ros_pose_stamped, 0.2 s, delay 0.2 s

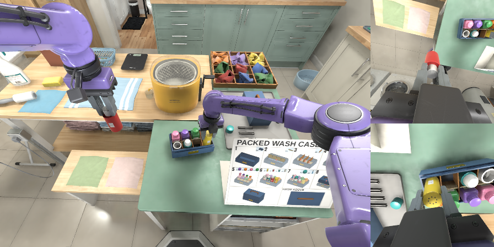R 550 -104 110, 0 0 -100, -18 98 0, 38. L 447 220 392, 0 0 -100, 0 -100 0, 23. Base. Head 0 52. Camera 126 0 740, 62 0 -79, 0 -100 0
right_pose: {position: {x: 0.5503, y: -0.1037, z: 0.1104}, orientation: {x: -0.093, y: 0.996, z: -0.001, w: 0.000}}
right_gripper: {position: 0.0379}
left_pose: {position: {x: 0.4467, y: 0.2200, z: 0.3920}, orientation: {x: -1.000, y: -0.001, z: 0.000, w: 0.001}}
left_gripper: {position: 0.0229}
base: {forward: 0.0000, left: 0.0000, turn_left: 0.000}
head: {pan: 0.000, tilt: 0.907}

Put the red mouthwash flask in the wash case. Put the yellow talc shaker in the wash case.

right_pose: {position: {x: 0.5500, y: -0.1034, z: 0.0981}, orientation: {x: -0.093, y: 0.996, z: -0.001, w: 0.000}}
right_gripper: {position: 0.0004}
left_pose: {position: {x: 0.4464, y: 0.2199, z: 0.3923}, orientation: {x: -1.000, y: -0.001, z: -0.001, w: 0.000}}
left_gripper: {position: 0.0000}
head: {pan: 0.002, tilt: 0.908}
